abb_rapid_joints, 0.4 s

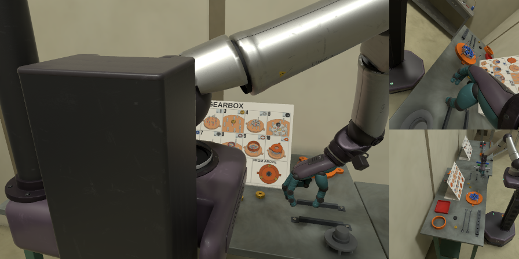R joints 67 69 30 87 -6 58 -136, 380 -236 113, 0 1 -100, -4 100 1, 41, tips 15 19 125, 23 75 126, 7 76 125, -10 40 66, -21 39 60. Torso joints 914. Base. Camera -351 -159 586, 89 27 -36, 28 -96 -1
MoveAbsJ [67.0,68.9,30.0,86.9,-5.5,58.0,-135.7], vmax, fine, tool0;
g_MoveTo 41.4;
Set_thumb [14.5,18.7,124.6];
Set_index [23.3,74.8,125.6];
Set_middle [6.5,75.5,125.2];
Set_ring [-9.8,40.4,66.1];
Set_little [-21.2,39.0,59.7];
Set_torso [914.2];
Set_base [0.0,0.0,0.0];

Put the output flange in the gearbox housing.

MoveAbsJ [69.4,76.5,27.4,69.2,-8.1,69.5,-142.1], vmax, fine, tool0;
Set_thumb [14.7,18.5,124.6];
Set_index [23.3,75.0,125.7];
Set_middle [6.5,74.9,125.2];
Set_ring [-9.9,40.6,65.8];
Set_little [-21.0,39.1,59.7];
Set_base [0.1,-0.1,0.0];
